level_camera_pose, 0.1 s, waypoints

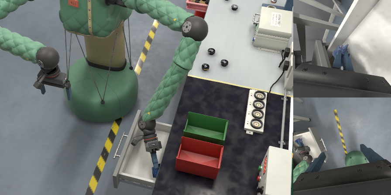R -367 1243 1117, 0 100 0, -96 0 27, 110. L 68 1614 993, 22 60 -77, -16 80 57, 8. Camera 2172, 1 75 66, 100 -1 0
R408811529500600500404500527110 L517904498522560423484580557008

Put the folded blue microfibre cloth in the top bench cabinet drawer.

L517906497522559423484581557005
